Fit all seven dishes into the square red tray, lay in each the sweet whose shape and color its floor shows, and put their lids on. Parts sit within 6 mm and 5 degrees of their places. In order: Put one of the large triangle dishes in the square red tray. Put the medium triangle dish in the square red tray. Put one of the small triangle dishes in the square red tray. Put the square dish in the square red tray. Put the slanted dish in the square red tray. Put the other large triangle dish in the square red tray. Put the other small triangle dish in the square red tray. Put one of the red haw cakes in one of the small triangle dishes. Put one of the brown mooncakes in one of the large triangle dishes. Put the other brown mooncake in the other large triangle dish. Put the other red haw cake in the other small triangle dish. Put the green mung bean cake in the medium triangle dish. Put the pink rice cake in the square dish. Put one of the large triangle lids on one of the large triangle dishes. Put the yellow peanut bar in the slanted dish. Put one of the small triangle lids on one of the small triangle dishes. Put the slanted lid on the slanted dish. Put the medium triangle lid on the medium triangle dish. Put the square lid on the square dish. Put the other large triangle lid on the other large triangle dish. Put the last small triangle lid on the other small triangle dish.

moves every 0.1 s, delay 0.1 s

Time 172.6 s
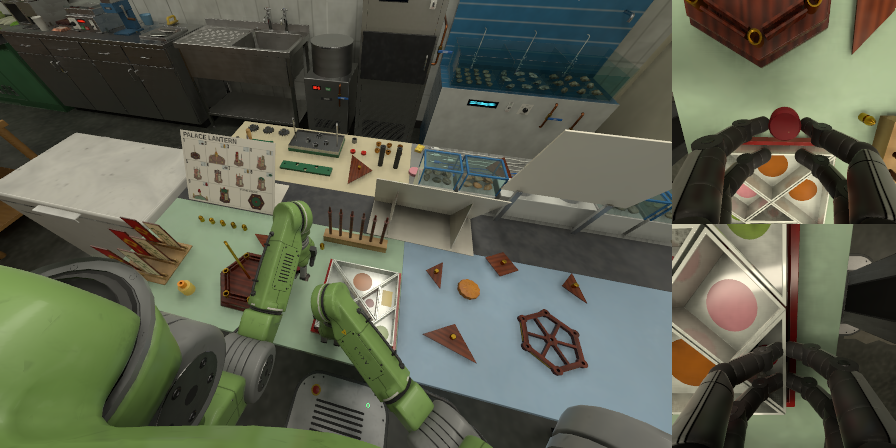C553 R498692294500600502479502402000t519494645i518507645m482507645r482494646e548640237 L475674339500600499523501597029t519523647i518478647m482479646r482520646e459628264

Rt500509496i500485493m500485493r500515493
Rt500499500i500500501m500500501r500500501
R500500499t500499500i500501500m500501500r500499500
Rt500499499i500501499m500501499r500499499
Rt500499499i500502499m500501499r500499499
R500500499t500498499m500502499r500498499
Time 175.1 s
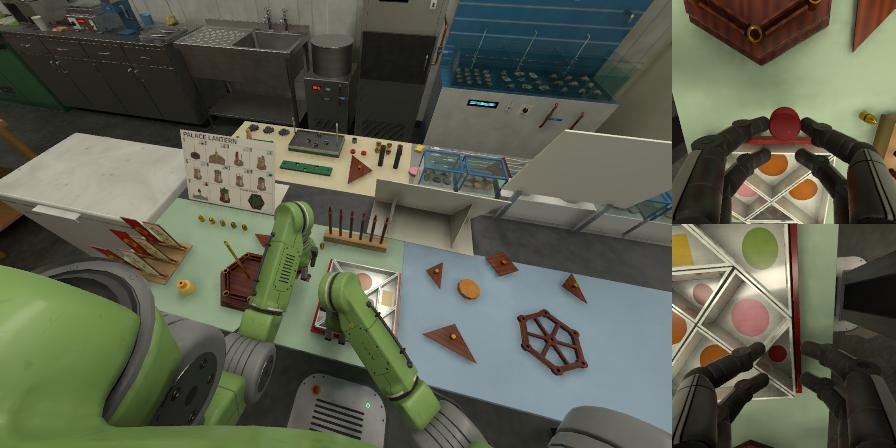C553 R506682297500600502469502405045t519469646i518530647m482530646r482470646e549637236 L477674338499600499523501597029t519523647i518478647m482479646r482520646e459628264

R541499513500516500500t500482500i500519500m500519500r500481500 L506501496
R543499513501516500500t500486500i500516500m500515500r500485500 L507500497
R543499513501516499500r500490500 L507500497
R543499513500517499500 L507500497
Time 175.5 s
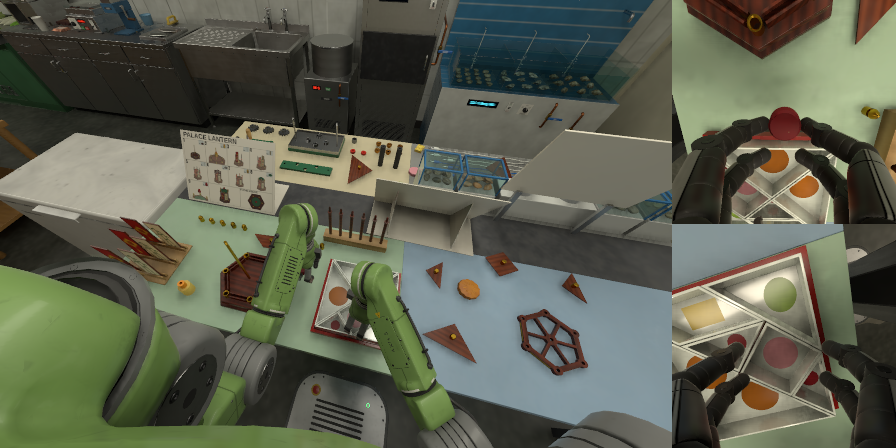C553 R523682303500600502448502415083t519450647i518550647m482549647r482451647e551637234 L479675337499600499524501597029t519523647i518478647m482479646r482520646e459628264

R543498513500517499500m500502500 L506501497500499500500
R543498514500517499500 L506501497
R542498514500516499500 L507500496
R542498514500516499500 L507500496
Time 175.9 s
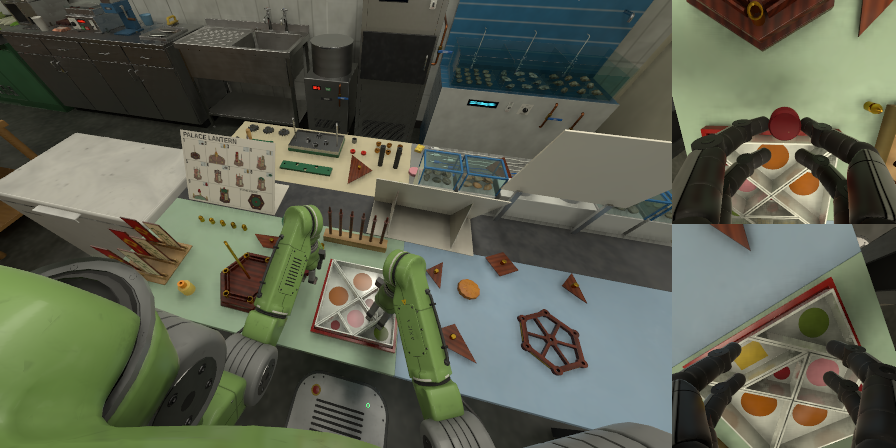C553 R541681310500600501429501430086t519449646i518551647m482551647r482449647e552637236 L482675336499600499523501597029t519523647i518478647m482479646r482520646e459629264

R543498514501517499500 L507501496
R543498514501517499500 L511501495
R543498514500516499500 L516502494
R543498514500516499500 L524503492
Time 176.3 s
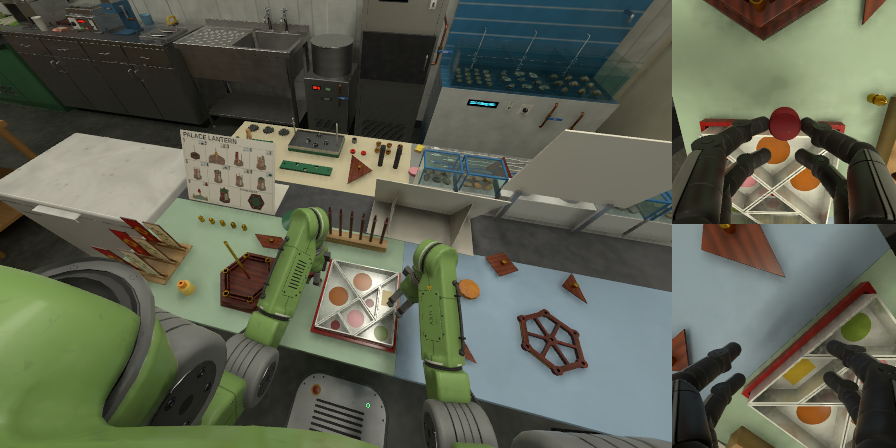C553 R559681317500600501414501449086t519449646i518551647m482551647r482449647e553637242 L487676335499600499523501597029t519523647i518478647m482479646r482520646e460629264

R543498513500517499500 L530503489
R542497514501517499500 L534503488
R542497514501516500500 L534504488
R541498514500516500500 L534504488
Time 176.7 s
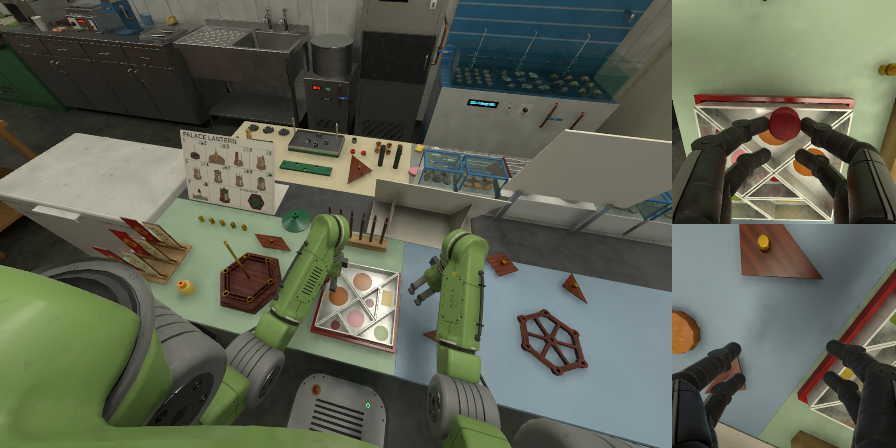C553 R577680323500600501404501471086t519449646i518551647m482551647r482449647e558636251 L500678330499600499523501597029t519523647i518478647m482479646r482520646e462631265

R541498514500517499500 L533504487
R541498513500517499500 L533504487
R541497512501517499500 L533504488
R542497512501516499500 L533504487
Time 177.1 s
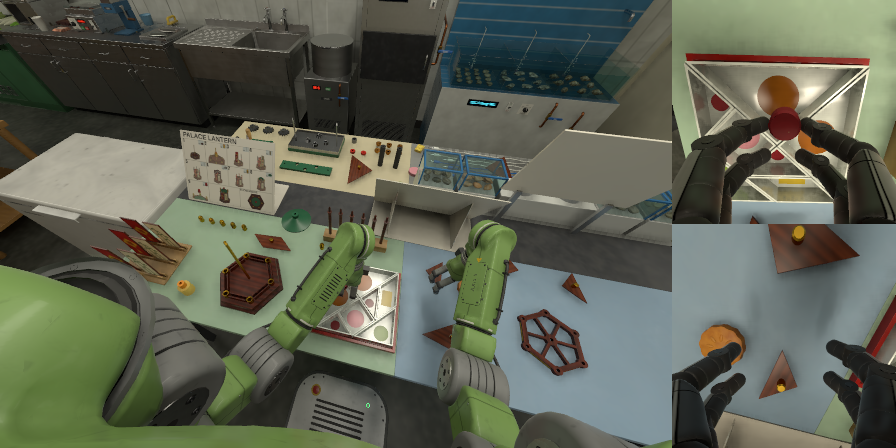C553 R595680330501600501400501496086t519449646i518551647m482551647r482449647e565633260 L514680325499600499523501597029t519523647i518478647m482479646r482520646e466632267

R539497512500516499500 L532504488
R530497509500517499500 L530504488
R520498506501516499500 L528504489
R519503506501510499500 L523505491
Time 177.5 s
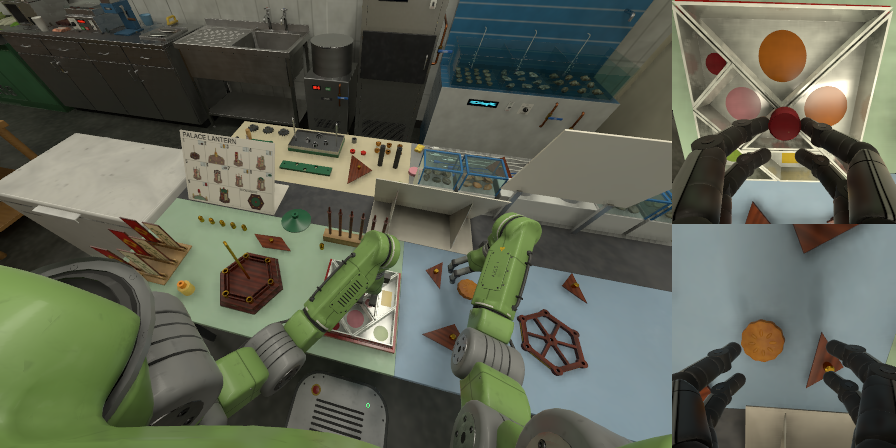C553 R608679334501600501402501519086t519449646i518551647m482551647r482449647e572631267 L527682321499600499523501597029t519523647i518478647m482479646r482520646e472633269

R522508507 L516506493
R516516505500501500500 L509508495
R508520502 L504510497
R501518500 L501509499
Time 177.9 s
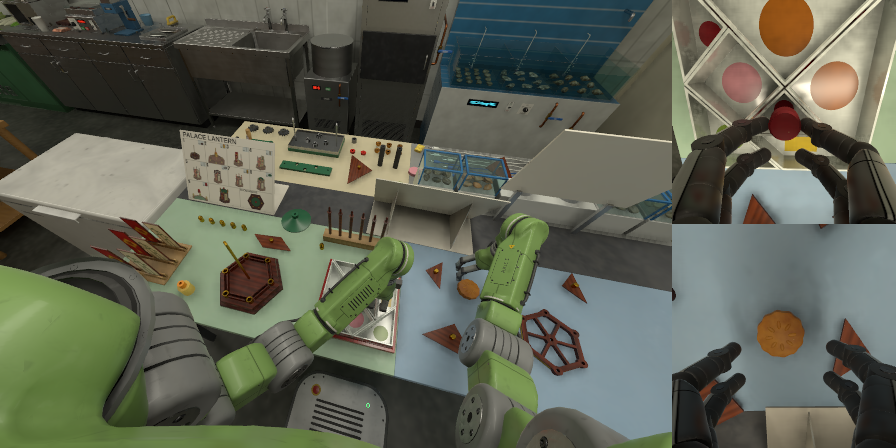C553 R615685337500600500403500524086t519449646i518551647m482551647r482449647e576630270 L533685319499600499523502597029t519523647i518478647m482479646r482520646e474634269

R499512499 L499506499
R498505499
hold
hold
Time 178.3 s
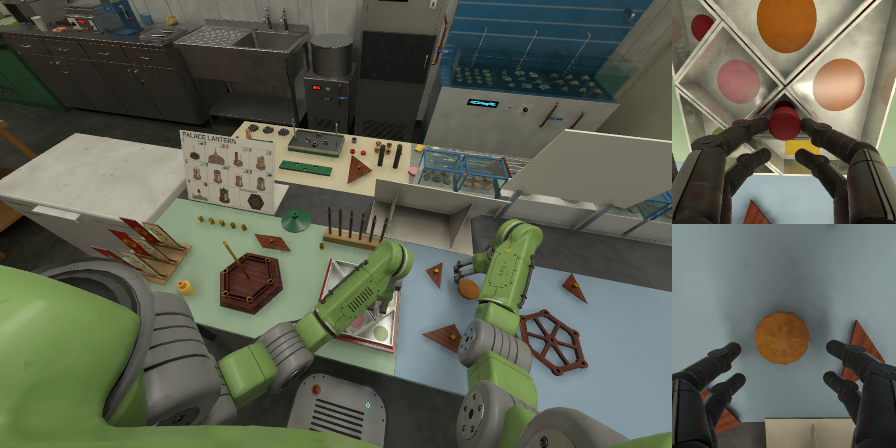C553 R615689337501600500403501523086t519449646i518551647m482551647r482449647e576631270 L533687319499600499523501597029t519523647i518478647m482479646r482520646e474635269

hold
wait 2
R498498500
L498499500
hold
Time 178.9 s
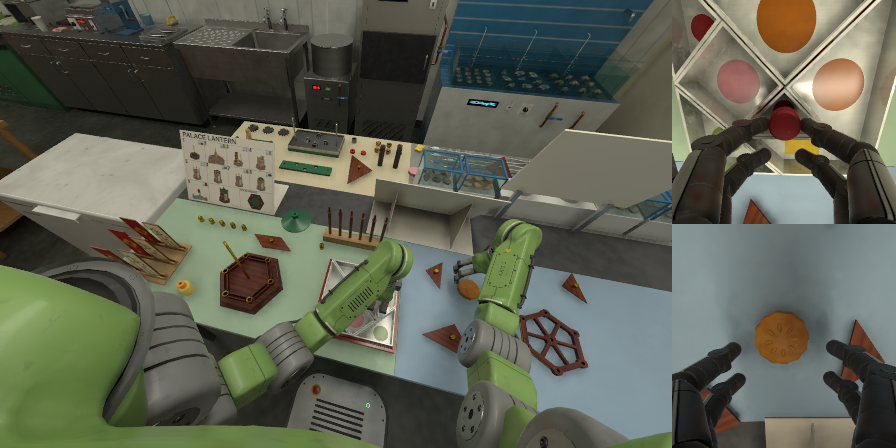C553 R615689337501600501403501523086t519449646i518551647m482551647r482449647e576631270 L533687319499600499523501597029t519523647i518478647m482479646r482520646e474635269

hold
L499499499
hold
R499500499
R499502499 L499501499
R500505499 L499502498
R500509499 L500503498
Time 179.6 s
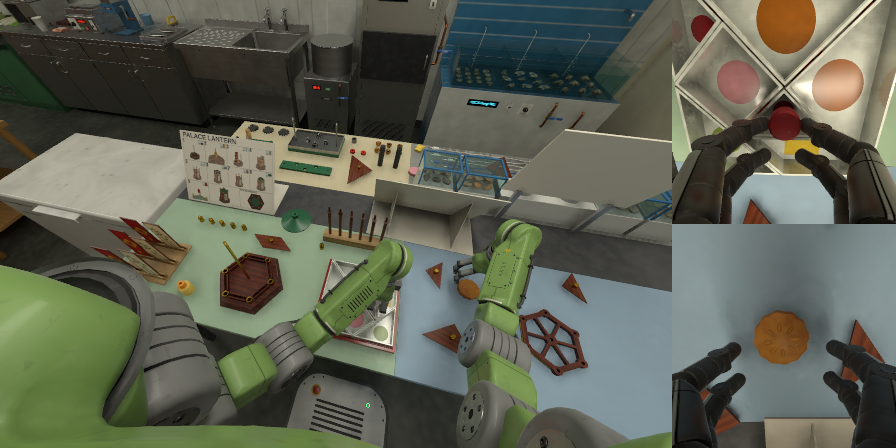C553 R615690337501600501403501523086t519449646i518551647m482551647r482449647e576631270 L533687319499600499523501597029t519523647i518478647m482479646r482520646e474635269

R500511499 L500503498
R501512499501499499500 L500503499
R501511499 L499504499
R500512499 L499504499
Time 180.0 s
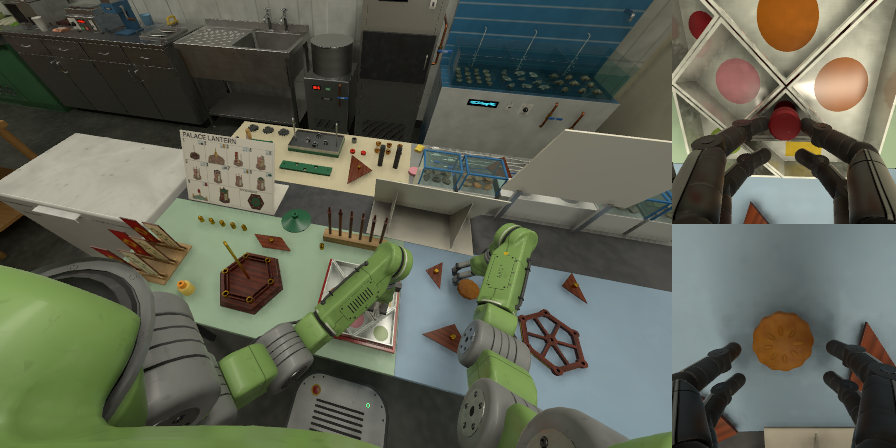C553 R616695337501600501403501522086t519449646i518551647m482551647r482449647e576632270 L533689319499600499523501597029t519523647i518478647m482479646r482520646e474635269

R499509499 L499503499
R499507499 L499502500
R499504499
hold
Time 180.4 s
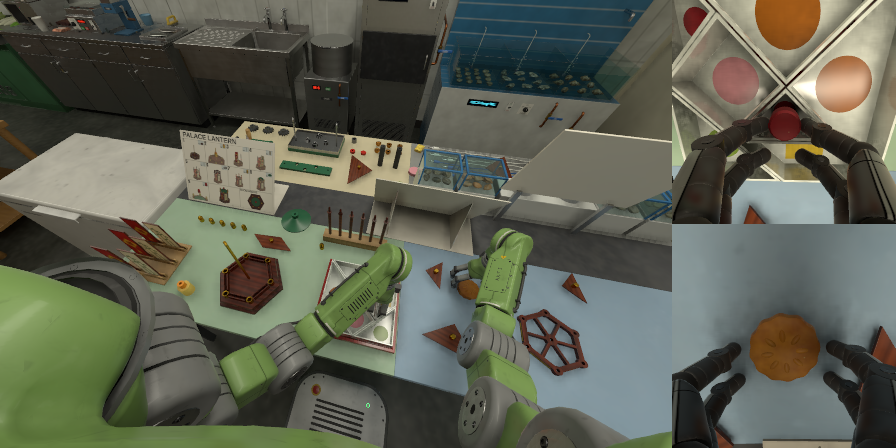C553 R616699337502600501403501522086t519449646i518551647m482551647r482449647e576633270 L533690319499600499523501597028t518522647i518478647m482479646r482520646e474636269

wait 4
R498500499
hold
hold
hold
Rt500506500i500494500m500494500r500506500 L499500499t500499500i500501500
Ri500490500m500490500r500511500 Lt500499500i500500501
R499500499i500490500m500495500r500510500 Lt500501500i500499500m500499500r500501500
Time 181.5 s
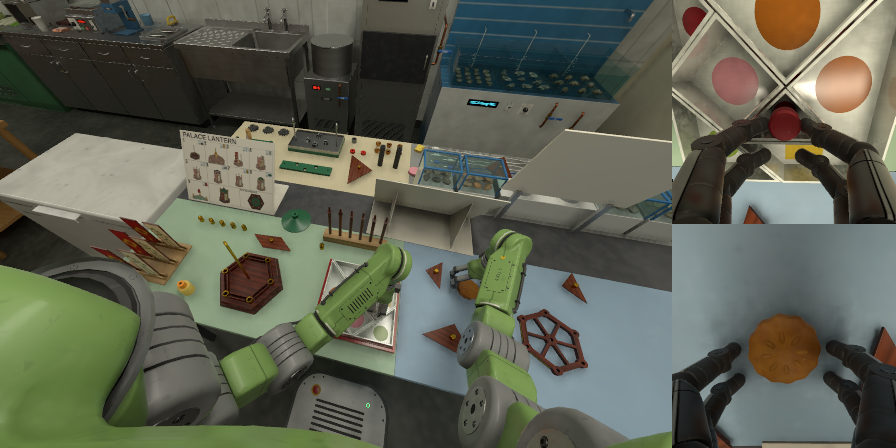C553 R616699337501600501403501522082t519452647i518550646m482548647r482451647e576633270 L533690319499600499523501597029t518523647i518478647m482479646r482520646e474636269

Ri500495500m500495500r500505500 Lt500502500i500498500m500498500r500502500
Ri500496500m500497500r500503500 Lt500503500i500497500m500497500r500503500
Rt500501500 Lt500504500i500496500m500496500r500504500
Rt500503500 Lt500505500i500494500r500504500
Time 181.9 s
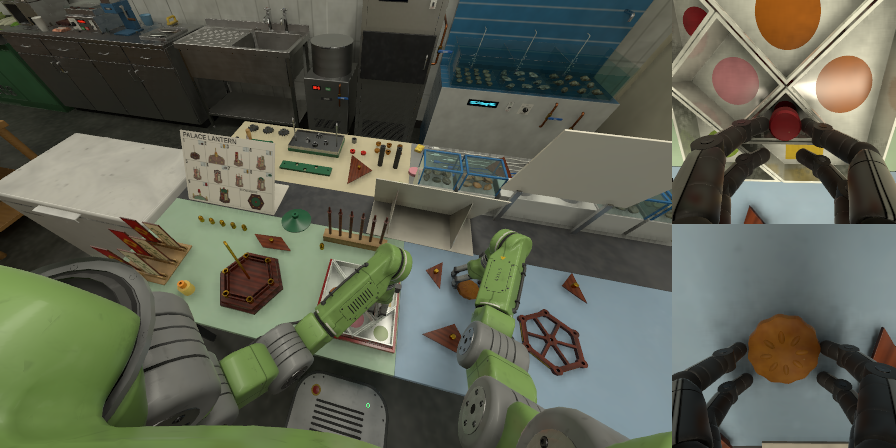C553 R616699337501600501403501522072t519455646i518543646m482542646r482458646e576633270 L533690319499600499523501597030t518524647i518478647m482477646r482522646e474636269

Rt500503500i500495500m500495500r500505500 Lt500505500i500493500
Rt500512499i500482498m500482498r500518498 Lt500505500
Rt500520497i500470494m500470494r500530494 Lt500505501i500494501
Rt500517497i500475495m500478495r500522495 Lt500505501i500494501
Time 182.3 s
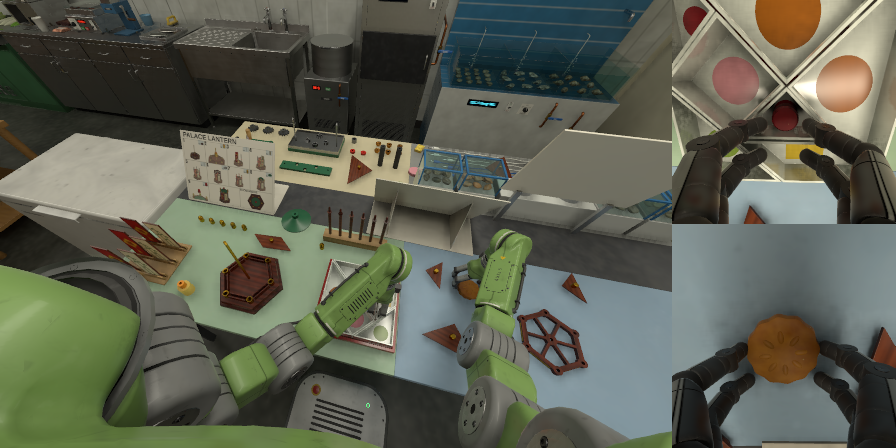C553 R616699337501600501403501522066t519458646i518541646m482532646r482468646e576633270 L533690319499600499523501597035t518526646i518475646m482474646r482525646e474636269

Rt500516498i500478497m500491498r500509498 Lt500505501i500494501
Rt500512499i500483498m500504502r500495502 Lt500506501i500494501
Rt500509499i500486499m500507502r500491502 Li500493502
Rt500507499i500489499m500508502r500490502 Lt501506501
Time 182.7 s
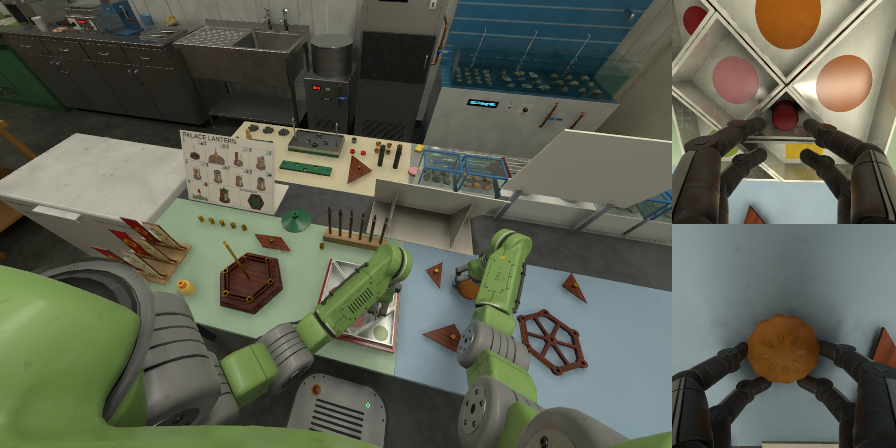C553 R616699337502600501403501522065t519459646i518540646m482523645r482477644e576633270 L533690319499600499523501597037t518527646i518474646m482474646r482526646e474636269

Rt500506500i500491500m500507502
Rt500505500i500492500m500506501r500495501 L498501500
Rt500505500i500493500r500497501
R499499499t500504500i500494500m500504500r500497501 L498499500t500506502
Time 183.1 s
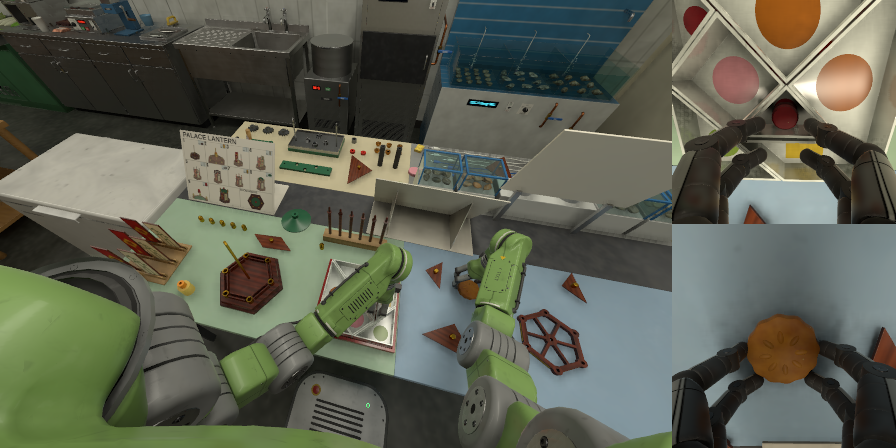C553 R616699337501600501403501522066t519458647i518541646m482531646r482469646e576633270 L533690319499600499523501597038t519527646i518473647m482474646r482526646e474636269

R499496499m500503500 L498495500
R499491499i500494500r500498500 L497487500i500494501
R499485500m500502500r500498500 L497479500t501500500i500498500
R499480500t500503500 L493477500500499500500t500495499i500504499
